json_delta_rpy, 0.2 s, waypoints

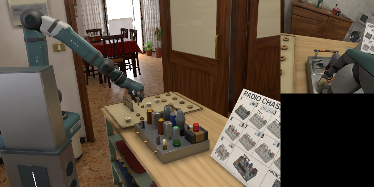R 220 -379 986, 33 -2 -94, -9 -100 -1, 4, tips 16 32 124, 16 57 125, 7 45 62. Base. Camera -944 -660 1422, 92 21 -32, 20 -98 -8

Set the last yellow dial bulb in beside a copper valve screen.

{"arm": {"position": {"x": -31.9, "y": -9.8, "z": -25.1}, "rotation": {"roll": 0.1, "pitch": 0.5, "yaw": -4.5}, "grip": 0.00, "thumb": {"thumb_x": 0.9, "thumb_y": 8.4, "thumb_z": -2.5}, "index": {"index_x": 1.5, "index_y": -9.1, "index_z": -3.0}, "middle": {"middle_x": 0.0, "middle_y": 0.0, "middle_z": -0.1}}}
